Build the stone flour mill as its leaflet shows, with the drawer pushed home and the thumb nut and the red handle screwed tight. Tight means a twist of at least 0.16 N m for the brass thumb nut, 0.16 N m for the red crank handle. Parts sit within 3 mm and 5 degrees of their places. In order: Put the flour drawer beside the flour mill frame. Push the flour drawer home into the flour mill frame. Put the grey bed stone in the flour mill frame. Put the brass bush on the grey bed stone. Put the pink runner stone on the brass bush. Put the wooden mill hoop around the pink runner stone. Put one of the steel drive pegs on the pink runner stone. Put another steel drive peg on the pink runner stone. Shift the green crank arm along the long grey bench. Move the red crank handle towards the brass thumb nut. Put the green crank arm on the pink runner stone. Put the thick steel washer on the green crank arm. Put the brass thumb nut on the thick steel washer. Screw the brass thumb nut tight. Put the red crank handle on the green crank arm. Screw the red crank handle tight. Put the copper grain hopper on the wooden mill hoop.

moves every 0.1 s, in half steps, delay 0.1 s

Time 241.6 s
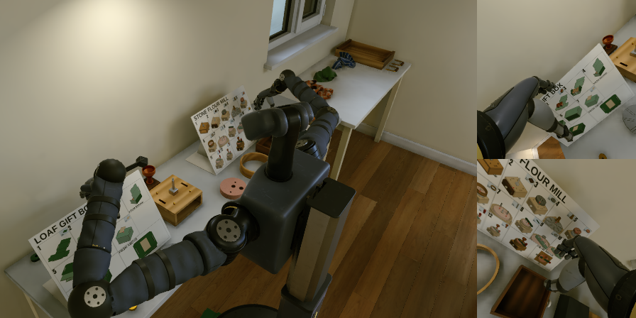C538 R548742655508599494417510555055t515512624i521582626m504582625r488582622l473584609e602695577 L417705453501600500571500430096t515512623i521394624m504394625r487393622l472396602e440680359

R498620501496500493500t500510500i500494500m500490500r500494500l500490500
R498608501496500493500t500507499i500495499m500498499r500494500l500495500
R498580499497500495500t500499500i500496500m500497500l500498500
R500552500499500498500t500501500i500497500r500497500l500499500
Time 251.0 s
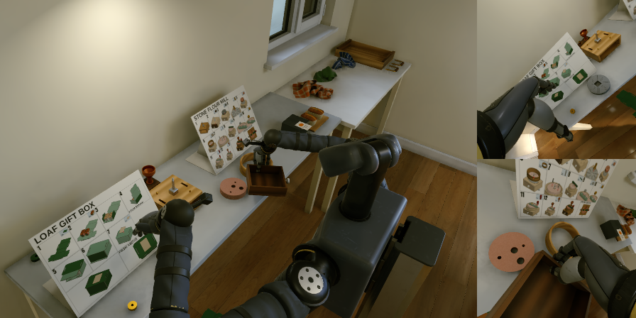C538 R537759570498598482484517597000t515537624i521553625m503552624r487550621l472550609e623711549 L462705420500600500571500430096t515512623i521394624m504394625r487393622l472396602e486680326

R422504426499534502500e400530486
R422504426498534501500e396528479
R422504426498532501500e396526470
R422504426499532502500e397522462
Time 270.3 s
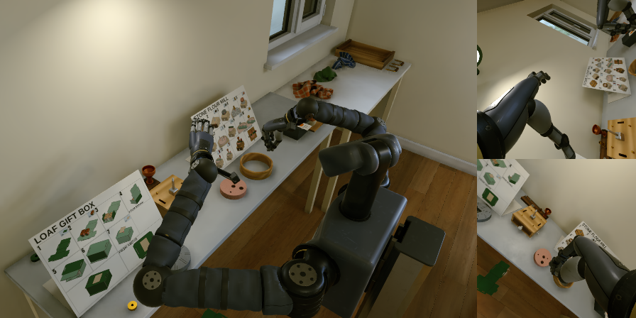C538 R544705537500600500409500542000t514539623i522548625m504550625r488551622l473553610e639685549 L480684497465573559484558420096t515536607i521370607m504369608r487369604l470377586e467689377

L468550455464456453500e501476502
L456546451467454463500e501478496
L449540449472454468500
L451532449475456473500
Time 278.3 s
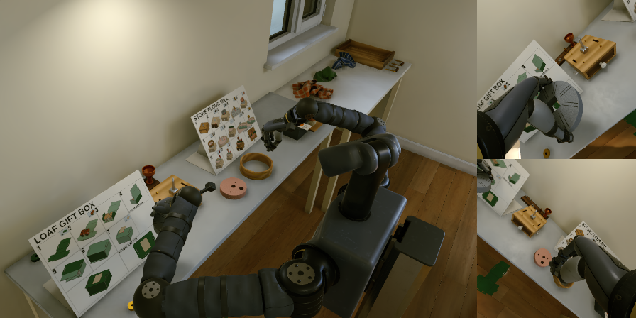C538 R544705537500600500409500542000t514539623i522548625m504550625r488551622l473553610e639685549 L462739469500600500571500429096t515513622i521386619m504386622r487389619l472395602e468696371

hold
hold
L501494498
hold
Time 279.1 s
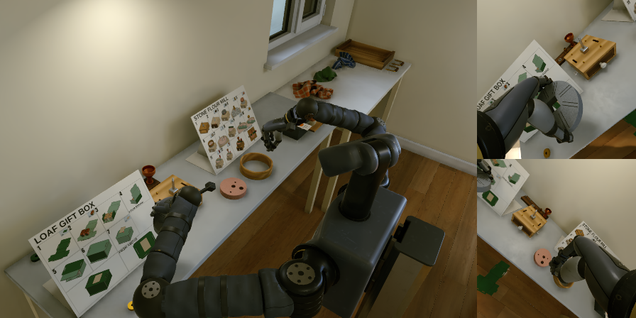C538 R544705537500600500409500542000t514539623i522548625m504550625r488551622l473553610e639685549 L462738469500600500571500429096t515513622i522386619m504386622r488389619l472395602e468696371

hold
B500500499
B500500490
B500500474
L504496501500500500500 B500500455
R508500502 L505494504 B500500442
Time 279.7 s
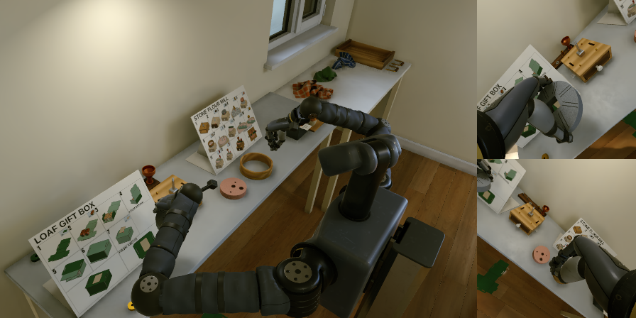C538 R552705540500600500413500549000t514539623i522548625m504550625r488551622l473553610e648685545 L466739477500600500566500425096t515514622i522386619m504386622r487389619l472395602e465696380

B500500436
L503494503 B500500438
B500500446
L499496496t496470503i497518505m501518503r503514504 B500500459
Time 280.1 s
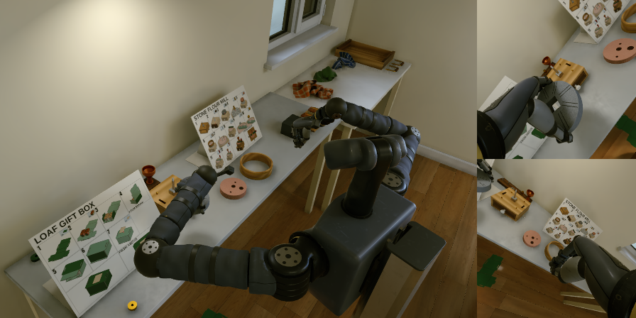C538 R574705546500600500422500562000t514539623i522548625m504550625r488551622l473553610e667685536 L479738499500600500553500415096t515514622i522386619m504386622r487389619l472395602e462696399

R499498498 B500500477
B504500490
R497498497 L497494495r503516504 B514500490
L496496499 B529499478
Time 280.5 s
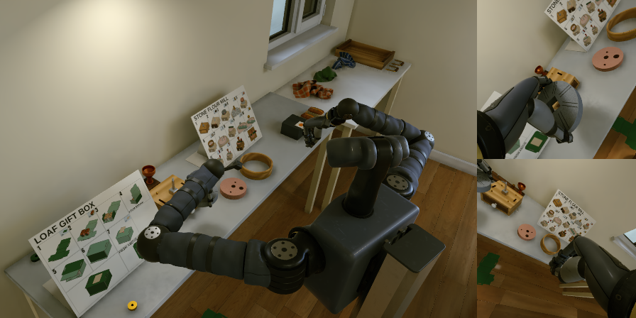C538 R582705548499600500426499567000t514539623i522548625m504550625r488551622l473553610e676685531 L484738506500600500547500412096t515514622i521386619m504386622r487389620l472395602e461696411

B543499466
B554498459
R501506511 L501500511 B558498455
L503496503 B558498455
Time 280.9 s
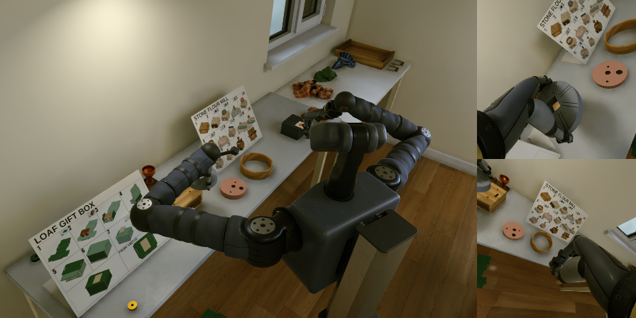C538 R585705568500600500434500576000t514539623i522548625m504550625r488551622l473553610e677685539 L483739538500600500536500407096t515514622i521386619m504386622r487389620l472395602e448696446

Ri501503500 B552498460
Lt496471503 B542499466
B528499477
B514500490
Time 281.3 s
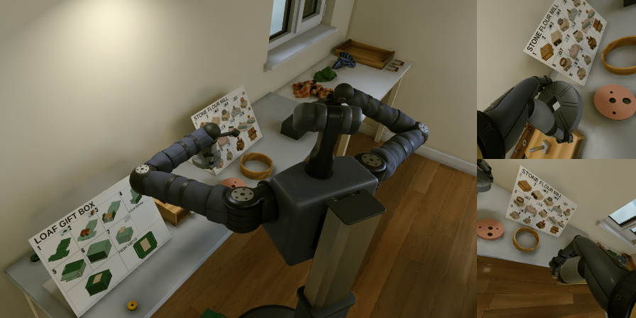C538 R589706582500600500442500581000t514539623i522548625m504550625r488551622l473553610e678685544 L485739563500600499527499404096t515514622i521386619m504386622r487389620l472395602e442696472

R501494490 L501490490
hold
hold
L500496500
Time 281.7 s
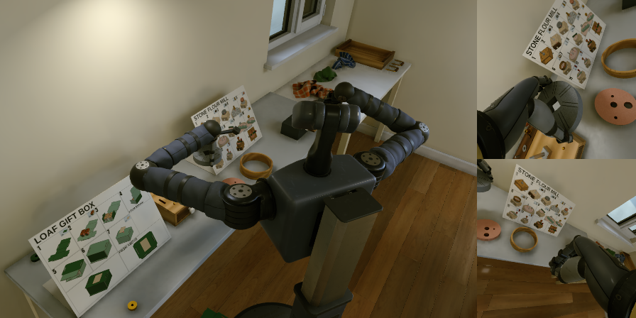C538 R590705583500600501443499582000t514539623i522548625m504550625r488551622l473553610e678685546 L485738564500600500527500404096t515514622i521386619m504386622r487389620l472395602e441696477

Lr503517504
Ri500502500
hold
hold
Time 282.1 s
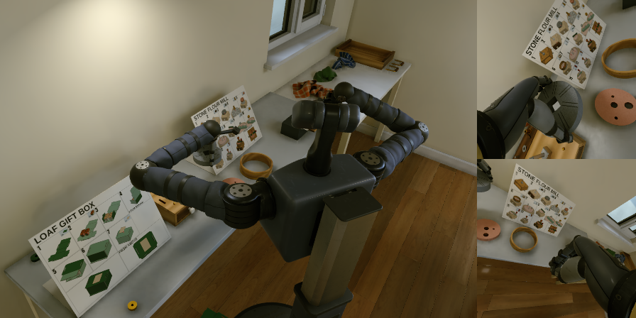C538 R590705583500600500443500582000t514539623i522548625m504550625r488551622l473553610e678685546 L485739564500600500527500404096t515514622i521386619m504386622r487389620l472395602e441696477

hold
hold
L485496487500492500500
L467494471500482500500
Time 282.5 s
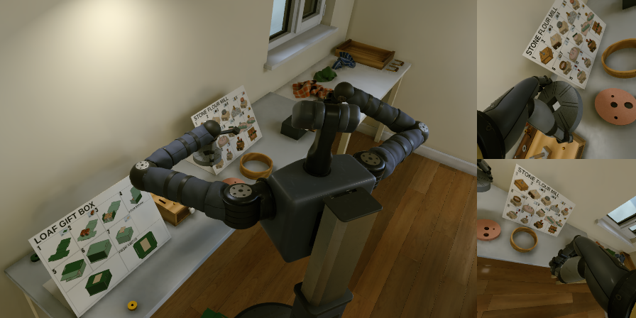C538 R590705583500600500443500582000t514539623i522548625m504550625r488551622l473553610e678685546 L485738564500600500527500404096t515514622i521386619m504386622r488389620l472395602e441696477

L445494454502472501500
L430496443502466501500
L423498439500462500500
L424500439499464502500e483494438
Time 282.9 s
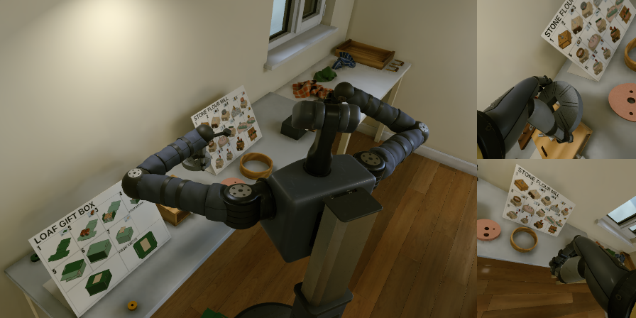C538 R590705583500600500443500582000t514539623i522548625m504550625r488551622l473553610e678685545 L470739553500600501550500414096t515514622i521386619m504386622r487390620l472395602e436696464

L436504449499470502500e487494446
L450508459500476500500e491494455
L460510467500482500500
L463512470499486502500
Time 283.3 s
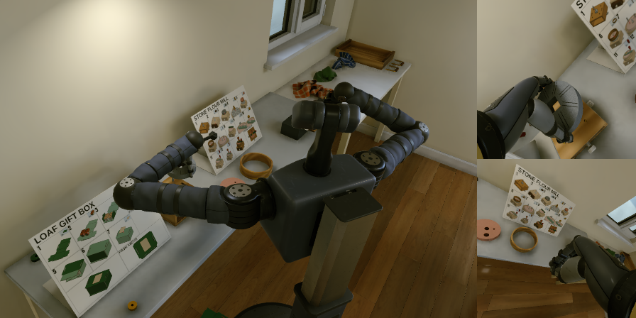C538 R590705583500600500443500582000t514539623i522548625m504550625r488551622l473553610e678685545 L459741544500600501565501424096t515514622i521386619m504386622r487390620l472395602e434695455

L468512474499488502500
L475510478498490499500
Ri500503500 L487502488
L495496494499498502500
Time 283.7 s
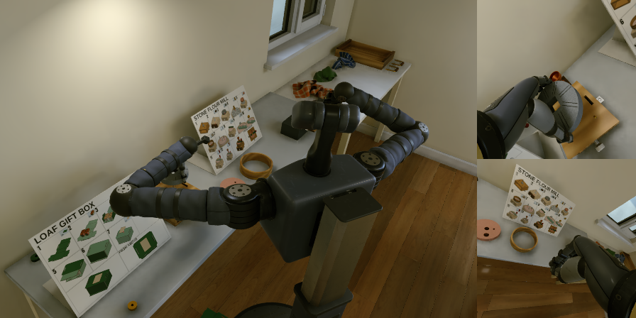C538 R590705583500600500443500582000t514539623i522548625m504550625r488551622l473553610e678685546 L453744539500600500571500429096t515514622i521386619m504386622r487390620l472395602e434696449

hold
hold
hold
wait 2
L502494501
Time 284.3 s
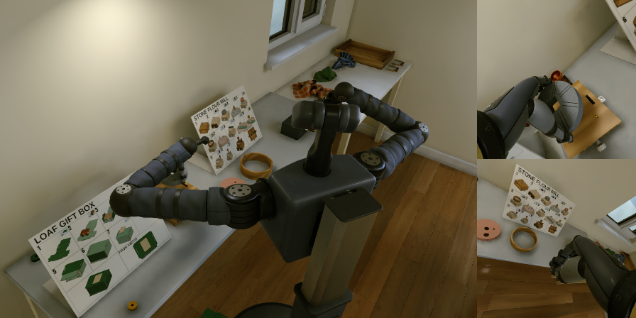C538 R590705583500600500443500582000t514539623i521548625m504550625r488551622l473553610e678685546 L453744539499600500571501429096t515514622i521386619m504386622r487390620l472395602e434696449

L504494501
hold
hold
hold
L502504499499500502500
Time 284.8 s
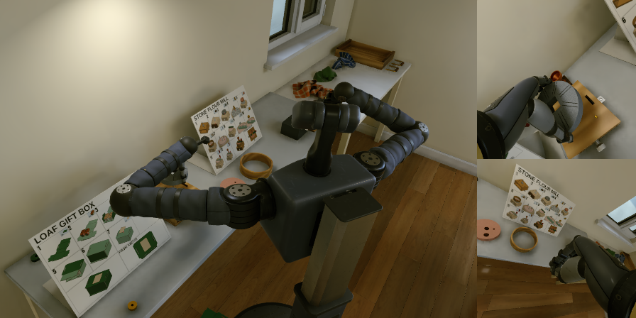C538 R590705583500600500443500582000t514539623i521548625m504550625r488551622l473553610e678685546 L453744539499600500571501429096t515514622i521386619m504386622r487390620l472395602e434696449

L502516499497500503500
L502530499
L502540499
L502548499
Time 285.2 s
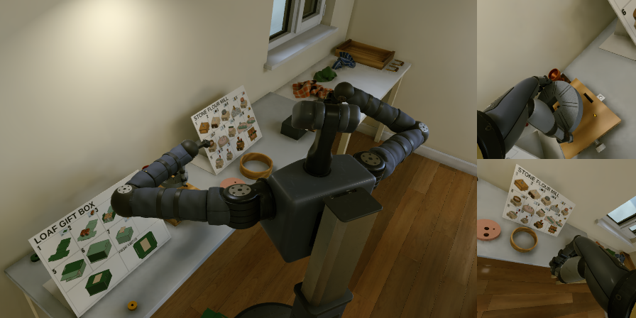C538 R590705583500600500443500582000t514539623i521548625m504550625r488551622l473553610e678685546 L453749539498600499571500429096t515514622i521386619m504386622r487390620l472395602e434698450

L501548498
L501536498
Rt500502499 L502524499m501519503r503518504
L502514501
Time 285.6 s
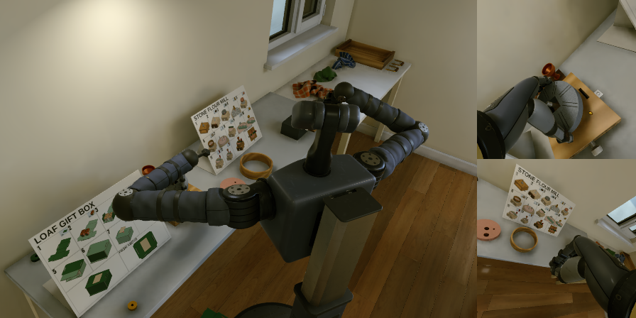C538 R590705583500600500443500582000t513539623i521548625m504550625r488551622l473553610e678685546 L453760539498600499571500429096t515514622i521386619m504386622r487390620l472395602e434702450

L502510501
Rt501503499 L501510498e501496504
L501510498
L500502500
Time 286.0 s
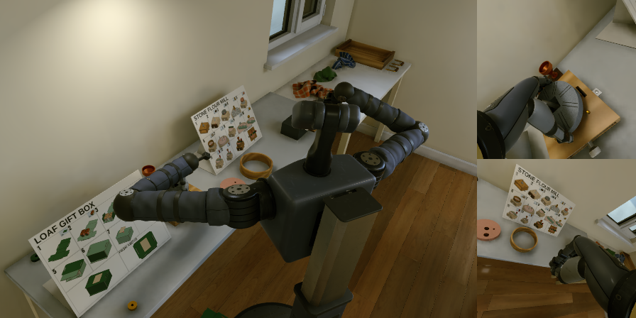C538 R590705583500600500443500582000t513539623i521548625m504549625r488551622l473553610e678685546 L453763539498600499571501429096t515514622i521387619m504387622r487390620l472395602e435702451

hold
hold
hold
L502510501
L502524501
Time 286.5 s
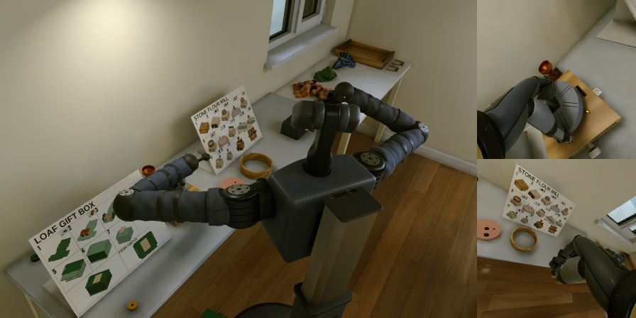C538 R590705583500600500443500582000t513539623i521548625m504549625r488551622l473553610e678685546 L453763539498600499571501429096t515514622i521387619m504387622r487390620l472395602e435703451

L502520499
hold
L502498501
hold
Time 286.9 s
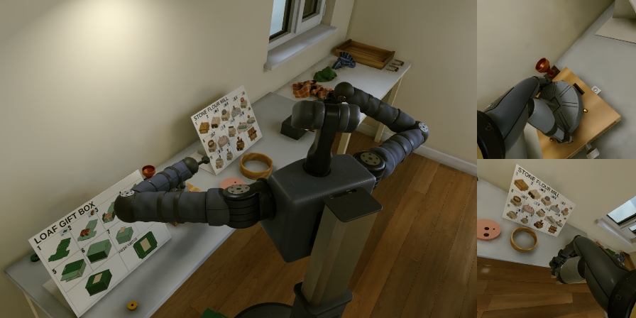C538 R590705583500600500443500582000t513539623i521548625m504549625r488551622l473553610e678685546 L453767539498600498571500429096t515514622i521387619m504387622r487390620l472395602e435704451

L502502501t496478503i499513504m501514502r502513503l500499500
Lt499493502i500504502m500505501r501504501
Lt500501500i500499500m500499500r500499500
Lt500502499i500498499m500498499r500498499l500498499
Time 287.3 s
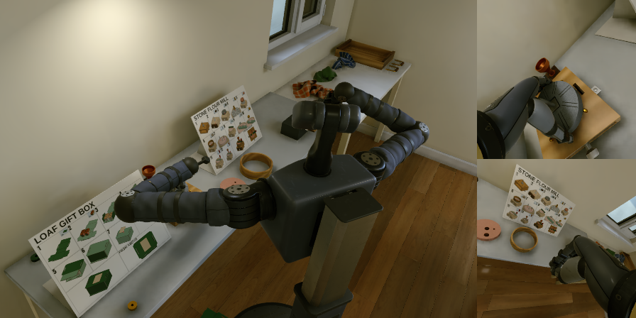C538 R590705583500600500443500582000t513539623i521548625m504549625r488551622l473553610e678685546 L453767539498600498571500429096t515515621i521385619m504386622r487389620l472395601e435704451

Ri500502500 Lt500502498i500497498m500497498r500497498l500497498
Lt500503498i500496497m500496497r500496497l500496497
L501500498t500510494i500491493m501493494r501490493l500491493
Lt504510494i500494495r501493494
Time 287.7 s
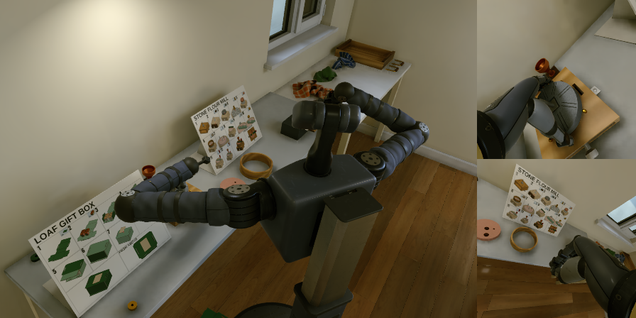C538 R590705583500600500443500582000t513539623i521548625m504549625r488551622l473553610e678685545 L453767539498600499571501429096t515519619i521381616m503382620r487385618l472392600e435704451

Lt502507496i500498499m500497497r500494495
Ri501502500 Lt499502498i500502502l499495496
L500496500
L500480500l500498498
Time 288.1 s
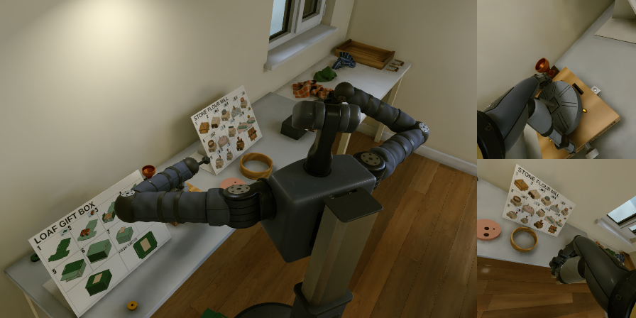C538 R590705583500600500443500582000t513539623i522548625m504549625r488551622l473553610e678685545 L453767539498600499571501429096t516528614i521378614m504378616r487378612l472383593e435704451

L500460500
L498438499
L499424498
L500408500
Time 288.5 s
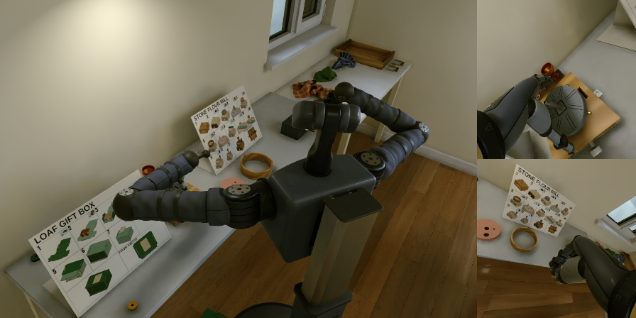C538 R590705583500600500443500582000t513539623i522548625m504549625r488551622l473553610e678685545 L453757539498600499571501429096t515528614i521379614m504378616r487378611l472383592e434702450

L500404500e496464501
L500420500e497464503
L500446500e499478504
L500474500498500499500
